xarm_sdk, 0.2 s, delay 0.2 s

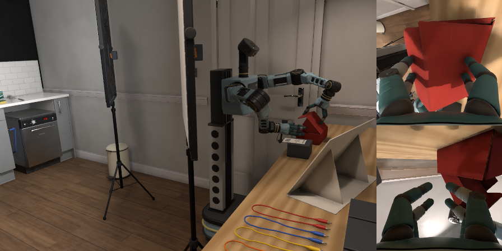R 443 -81 919, 87 48 -12, -48 88 1, 24, tips 19 -20 131, 19 20 131, -19 19 131, -19 -19 131. L 478 102 959, -44 5 -90, 89 -9 -44, 96, tips 18 55 132, 19 -56 131, -19 -57 131, -19 56 132. Base. Camera 710 -1806 1392, -50 83 -25, 86 51 -4
right.set_servo_cartesian([442.5, -80.6, 918.7, 175.3, 83.0, -155.9])
right.set_gripper_position(180)
right.move_thumb(18.6, -20.1, 130.7)
right.move_index(18.6, 19.8, 130.7)
right.move_middle(-18.6, 19.5, 130.6)
right.move_ring(-18.6, -19.3, 130.7)
left.set_servo_cartesian([478.4, 102.2, 958.8, -153.9, -0.2, 83.9])
left.set_gripper_position(727)
left.move_thumb(18.3, 55.4, 132.0)
left.move_index(18.6, -56.3, 131.4)
left.move_middle(-18.6, -56.8, 131.4)
left.move_ring(-18.6, 55.6, 132.2)
base.move(0.0, 0.0, 0.0)

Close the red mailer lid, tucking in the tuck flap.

right.set_servo_cartesian([442.7, -80.5, 918.7, 175.3, 82.9, -155.9])
right.set_gripper_position(182)
right.move_thumb(18.6, -20.2, 130.8)
right.move_index(18.6, 20.1, 130.7)
right.move_middle(-18.6, 19.3, 130.6)
right.move_ring(-18.6, -20.1, 130.6)
left.set_servo_cartesian([478.4, 101.8, 952.4, -158.1, -0.3, 84.4])
left.set_gripper_position(551)
left.move_thumb(18.3, 50.9, 132.1)
left.move_index(18.6, -45.4, 132.7)
left.move_middle(-18.6, -46.7, 133.0)
left.move_ring(-18.6, 47.3, 132.5)
base.move(0.2, 0.1, 0.0)
